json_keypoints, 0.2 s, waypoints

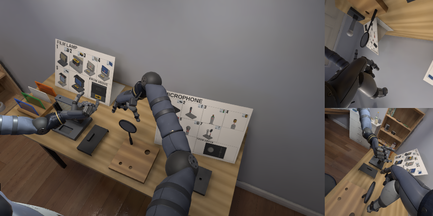R 545 107 1076, -19 -1 -98, -2 100 0, 72, tips 15 -12 123, 15 106 124, 6 44 74, -10 41 66, -22 39 59. L 557 298 1082, 95 0 31, -12 92 36, 39, tips 16 -10 124, 15 -84 125, 6 -43 74, -10 -40 66, -22 -40 59. Camera 136 -241 1776, 57 25 -78, 41 -91 1
{"right": {"points": [567.3, 107.7, 1193.6, 545.7, 61.0, 1075.9, 543.7, 152.8, 1075.6], "thumb": [14.6, -12.2, 122.7], "index": [15.4, 105.8, 123.7], "middle": [6.0, 43.6, 74.4], "ring": [-10.0, 40.5, 66.0], "little": [-21.7, 39.2, 59.4]}, "left": {"points": [443.2, 298.4, 1045.2, 553.9, 325.6, 1092.7, 560.9, 271.3, 1071.4], "thumb": [15.5, -9.8, 124.3], "index": [14.8, -83.8, 124.9], "middle": [6.4, -43.2, 73.9], "ring": [-9.8, -39.9, 65.7], "little": [-21.8, -39.6, 59.4]}}

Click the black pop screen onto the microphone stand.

{"right": {"points": [566.0, 105.1, 1179.4, 544.4, 58.5, 1061.7, 542.4, 150.0, 1061.5], "thumb": [14.7, -12.3, 122.6], "index": [15.5, 105.8, 123.8], "middle": [6.0, 43.9, 74.6], "ring": [-10.0, 40.6, 66.1], "little": [-21.4, 39.2, 59.4]}, "left": {"points": [443.3, 298.5, 1045.2, 554.0, 326.1, 1092.8, 561.1, 271.2, 1071.2], "thumb": [15.8, -9.7, 124.3], "index": [14.8, -83.7, 124.9], "middle": [6.4, -43.2, 74.0], "ring": [-9.8, -40.4, 65.6], "little": [-21.6, -39.6, 59.5]}}
